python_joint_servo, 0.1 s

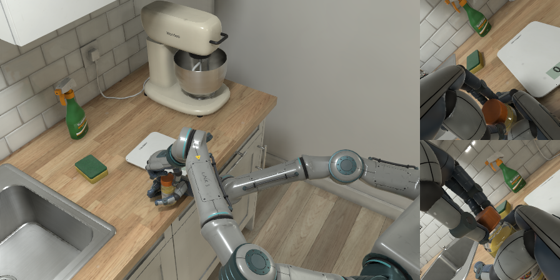R joints 96 -22 54 39 -41 21 60, 668 346 50, 10 99 -9, 99 -10 8, 27, tips 15 21 122, 21 61 122, 4 66 123, -12 70 120, -28 77 107. L joints 127 49 63 79 -69 -83 69, 660 304 97, 0 0 -100, -96 -28 0, 31, tips 15 -20 122, 24 -67 123, 7 -67 123, -8 -29 64, -17 -31 57. Torso joints 677. Camera -21 738 945, 56 -50 -66, -66 -75 0
right.servo_j([1.680, -0.376, 0.939, 0.681, -0.721, 0.361, 1.048])
right.gripper.move(0.027)
right.move_thumb(0.015, 0.021, 0.122)
right.move_index(0.021, 0.061, 0.122)
right.move_middle(0.004, 0.066, 0.123)
right.move_ring(-0.012, 0.070, 0.120)
right.move_little(-0.028, 0.077, 0.107)
left.servo_j([2.221, 0.860, 1.106, 1.385, -1.208, -1.446, 1.200])
left.gripper.move(0.031)
left.move_thumb(0.015, -0.020, 0.122)
left.move_index(0.024, -0.067, 0.123)
left.move_middle(0.007, -0.067, 0.123)
left.move_ring(-0.008, -0.029, 0.064)
left.move_little(-0.017, -0.031, 0.057)
torso.move(0.677)

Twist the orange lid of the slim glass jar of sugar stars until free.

right.servo_j([1.680, -0.376, 0.940, 0.680, -0.722, 0.360, 1.049])
right.gripper.move(0.020)
right.move_thumb(0.015, 0.027, 0.122)
right.move_index(0.021, 0.062, 0.122)
right.move_middle(0.004, 0.061, 0.123)
right.move_ring(-0.012, 0.064, 0.120)
right.move_little(-0.028, 0.071, 0.107)
left.gripper.move(0.016)
left.move_thumb(0.017, -0.042, 0.116)
left.move_index(0.022, -0.056, 0.121)
left.move_middle(0.006, -0.057, 0.120)
left.move_little(-0.016, -0.031, 0.058)
